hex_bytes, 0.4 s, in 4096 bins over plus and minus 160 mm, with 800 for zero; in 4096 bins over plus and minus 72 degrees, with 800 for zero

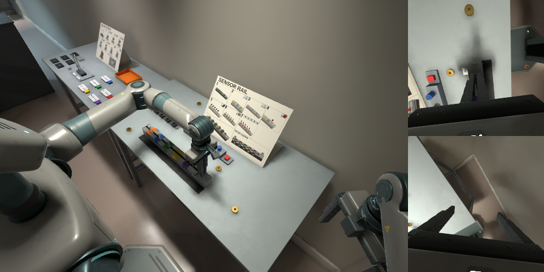R 328 570 166, 0 100 0, 7 0 -100, 128. L -16 746 517, 0 100 0, -71 0 -70, 6. Base. Camera 814, -1 71 70, 100 1 0

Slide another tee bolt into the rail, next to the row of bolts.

80080080080080080000075D7F47E5800800800FF4800800800
